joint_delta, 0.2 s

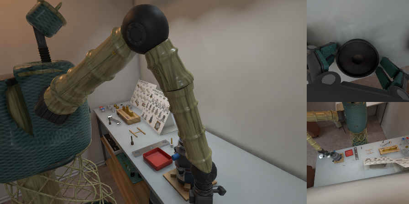R joints 137 42 -23 111 -41 -16 25, 505 -626 12, 0 0 -100, -52 -85 0, 112. Torso joints 659. Base. Camera 175 -1021 667, 36 88 -32, 91 -40 -7

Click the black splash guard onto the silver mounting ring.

R500501501499500498499474 B500500500
